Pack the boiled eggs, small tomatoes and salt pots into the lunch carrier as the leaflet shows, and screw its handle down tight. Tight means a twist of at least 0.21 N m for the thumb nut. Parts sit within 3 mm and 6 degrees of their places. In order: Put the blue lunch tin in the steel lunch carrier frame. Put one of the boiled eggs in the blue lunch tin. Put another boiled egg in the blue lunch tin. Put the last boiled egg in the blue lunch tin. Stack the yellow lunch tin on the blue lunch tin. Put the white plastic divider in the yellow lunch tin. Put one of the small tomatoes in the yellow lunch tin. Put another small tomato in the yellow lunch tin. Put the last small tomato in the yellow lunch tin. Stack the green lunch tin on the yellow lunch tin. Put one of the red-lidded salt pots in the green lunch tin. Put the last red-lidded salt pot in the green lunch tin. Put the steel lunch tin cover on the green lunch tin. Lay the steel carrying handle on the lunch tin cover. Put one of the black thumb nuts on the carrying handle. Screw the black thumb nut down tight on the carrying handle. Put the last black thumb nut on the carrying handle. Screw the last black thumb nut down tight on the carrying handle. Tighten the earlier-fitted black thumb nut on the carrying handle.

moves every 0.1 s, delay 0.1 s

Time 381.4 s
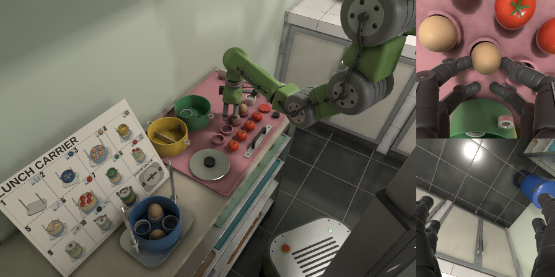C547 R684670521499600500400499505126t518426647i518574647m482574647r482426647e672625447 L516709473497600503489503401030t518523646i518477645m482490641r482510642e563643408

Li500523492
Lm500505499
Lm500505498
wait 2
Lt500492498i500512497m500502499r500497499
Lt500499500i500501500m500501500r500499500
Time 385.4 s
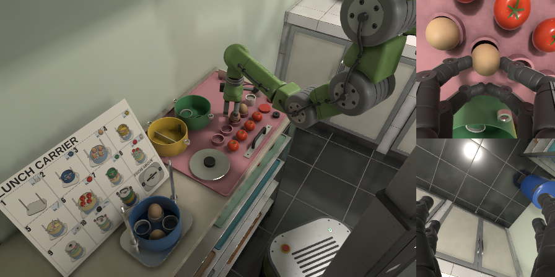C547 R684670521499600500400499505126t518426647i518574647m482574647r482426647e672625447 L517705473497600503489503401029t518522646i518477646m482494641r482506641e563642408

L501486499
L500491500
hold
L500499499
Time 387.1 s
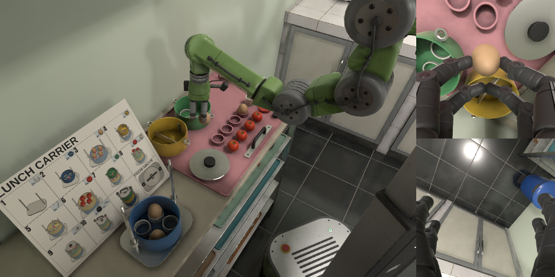C547 R684670521499600500400499505126t518426647i518574647m482574647r482426647e672625447 L486684446497600501496501400029t518522646i518477646m482494641r482506641e552635405

L468483457
L469485455498498500500
L471488454498497500500
L473490453
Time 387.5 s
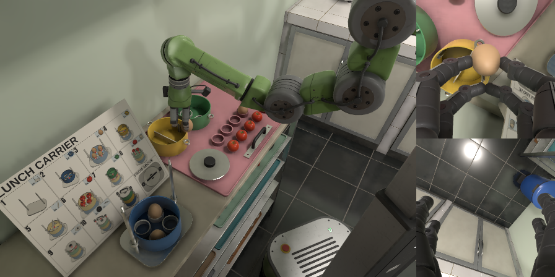C547 R684670521499600500400499505126t518426647i518574647m482574647r482426647e672625447 L472677428497600499500499400029t518522646i518477646m482494641r482506641e544631401

L475491452499497501500
L477494451499497501500
L478496449
L480498448498498500500
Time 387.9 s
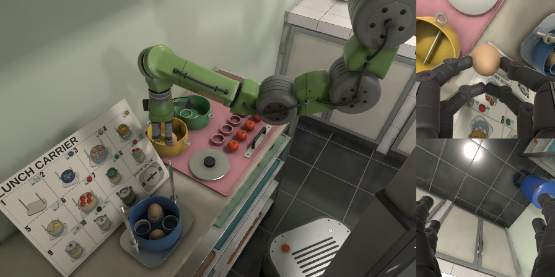C547 R683670521499600500400499505126t518426647i518574647m482574647r482426647e672625447 L461674409497600498504498400029t518522646i518478646m482494641r482506641e537628396

L482500448498497500500
L484500449
L485498448499498501500
L485498448499498501500e485488481
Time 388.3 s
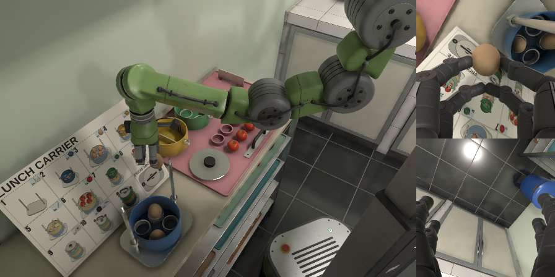C547 R683670521499600500400499505126t518426647i518574647m482574647r482426647e672625447 L453674387498600497507497400029t518522646i518478646m482494641r482506641e531625389

Re500502501 L484500447498497500500e492490489
L485508449498497501500
L488519453
L492526466499499500500
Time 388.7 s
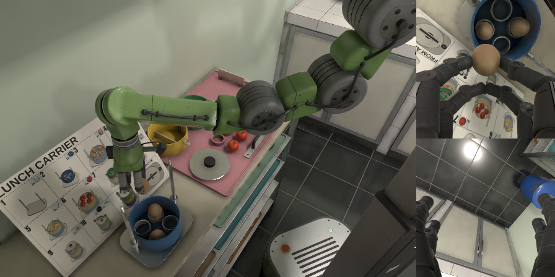C547 R683670521499600500400499505126t518426647i518574647m482574647r482426647e672625447 L447676366498600495510495401029t518522646i518478646m482494641r482506641e524621381

L497531480
L500527491
L501520497
L502510501
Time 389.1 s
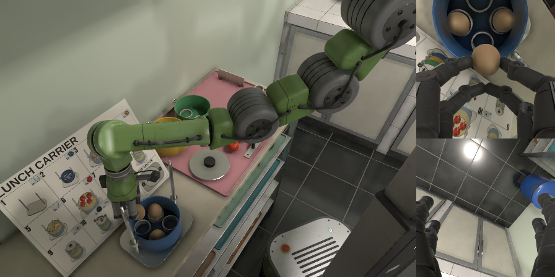C547 R683669521499600500400499505126t518426647i518574647m482574647r482426647e672625447 L444687355499600494511494401029t518522646i518478646m482494641r482506641e521622376

L502503501
L501500500500500501500
L501499500
Lt500485496i500522492m500504499r500496499
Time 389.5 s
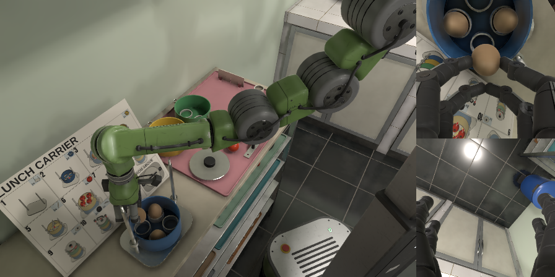C547 R683670521499600500400499505126t518426647i518574647m482574647r482426647e672625447 L445690355498600494511494401029t518522646i518478646m482494641r482506641e521623376

Lt500487496i500519493m500501500r500499500
L501500500t500489497i500517494m500499501r500501501
L501505500500500501500t500490497i500515495m500497501r500502501
L501511501501500501500i500514495m500497501r500503501
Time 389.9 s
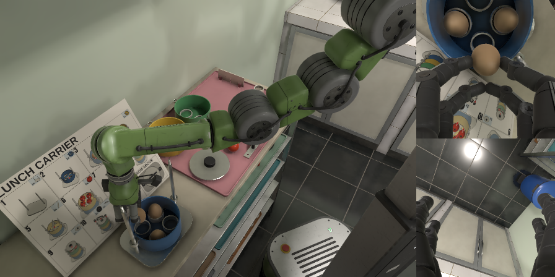C547 R683670521499600500400499505126t518426647i518574647m482574647r482426647e672625447 L444690355497600494511494401029t518522647i518478646m482493642r482507642e521623376

L501516501501500501500t500491497i500513496m500497501r500503501
L501517500i500512496m500497501r500503501
L501517499
L500515499m500498501r500502501
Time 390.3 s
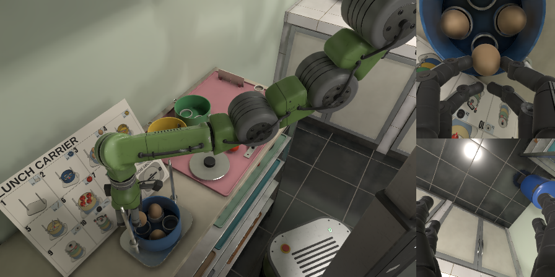C547 R683670521499600500400499505126t518426647i518574647m482574647r482426647e672625447 L444697356497600495511495401029t518523647i518477646m482490643r482510643e521625376

L500513499t500492498i500511497
L501510500
Lm500499500
hold
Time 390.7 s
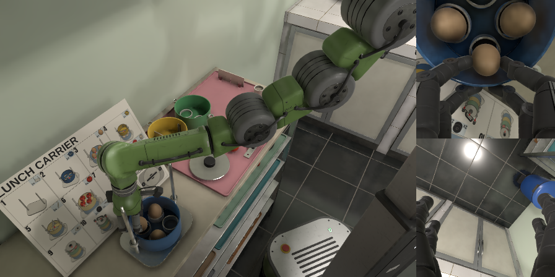C547 R683670521499600500400499505126t518426647i518574647m482574647r482426647e672625447 L444703356497600495511495401030t518523647i518477647m482488644r482512644e520625376

Lr500501500
hold
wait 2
L502499499
hold
